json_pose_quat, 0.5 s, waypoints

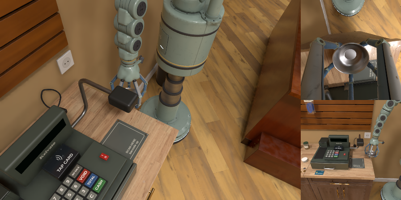R 381 277 948, 2 12 -99, 26 96 12, 96, tips 0 -53 192, 51 -17 191, 32 44 191, -32 45 192, -51 -16 191. Camera 522 830 1695, -25 -56 -79, -95 30 8
{"arm": {"position": [0.381, 0.277, 0.948], "rotation": [0.001, 0.129, 0.990, 0.058], "gripper": 0.096, "thumb": [0.000, -0.053, 0.192], "index": [0.051, -0.017, 0.191], "middle": [0.032, 0.044, 0.191], "ring": [-0.032, 0.045, 0.192], "little": [-0.051, -0.016, 0.191]}}

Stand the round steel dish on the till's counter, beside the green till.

{"arm": {"position": [0.472, 0.202, 0.940], "rotation": [0.002, 0.150, 0.987, 0.052], "gripper": 0.081, "thumb": [0.000, -0.044, 0.191], "index": [0.045, -0.015, 0.191], "middle": [0.029, 0.039, 0.191], "ring": [-0.029, 0.039, 0.191], "little": [-0.045, -0.015, 0.191]}}
